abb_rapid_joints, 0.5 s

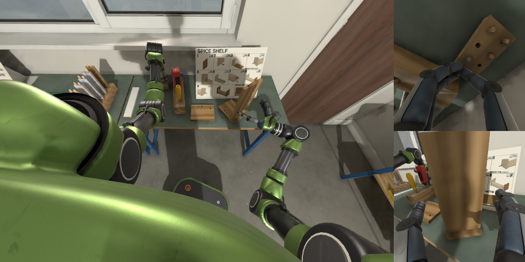R joints 8 10 98 91 -100 20, 601 -65 162, 62 78 -5, 79 -62 1, 126, tips 0 -75 145, 12 74 147, -12 74 147. L joints 26 45 66 -12 -77 -154, 684 531 77, -1 -11 -99, 62 78 -9, 0, tips 0 8 145, 12 -4 145, -12 -9 147. Torso joints 462. Base. Camera 94 27 709, 43 19 -88, 40 -92 0
T_ROB_R: MoveAbsJ [8.3,10.2,98.3,91.0,-100.3,19.6], vmax, fine, tool0;
T_ROB_R: g_MoveTo 126.1;
T_ROB_R: Set_thumb [0.0,-74.8,145.4];
T_ROB_R: Set_index [11.5,73.6,146.7];
T_ROB_R: Set_middle [-11.5,74.3,146.6];
T_ROB_L: MoveAbsJ [26.5,44.7,65.8,-11.8,-77.3,-154.1], vmax, fine, tool0;
T_ROB_L: g_MoveTo 0.0;
T_ROB_L: Set_thumb [0.0,8.0,144.9];
T_ROB_L: Set_index [11.5,-3.8,144.9];
T_ROB_L: Set_middle [-11.5,-8.9,147.0];
Set_torso [461.8];
Set_base [0.0,0.0,0.0];

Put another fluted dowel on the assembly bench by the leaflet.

T_ROB_R: Set_thumb [0.0,-75.3,145.5];
T_ROB_R: Set_index [11.5,74.2,146.8];
T_ROB_R: Set_middle [-11.5,73.5,146.4];
T_ROB_L: MoveAbsJ [26.5,45.5,67.3,-11.7,-79.6,-154.6], vmax, fine, tool0;
T_ROB_L: Set_thumb [0.0,4.3,142.8];
T_ROB_L: Set_index [11.5,-3.5,144.7];
T_ROB_L: Set_middle [-11.5,-1.3,144.1];
Set_base [-0.1,-0.1,0.0];
